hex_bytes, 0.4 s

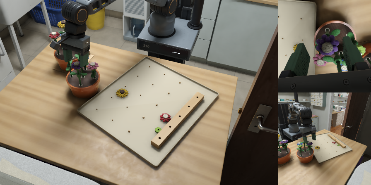R -233 683 847, -9 98 -19, -91 0 41, 61. Base. Camera 898, 1 71 70, 100 -2 0

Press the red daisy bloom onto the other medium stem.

7F04167448C8954536589800800800
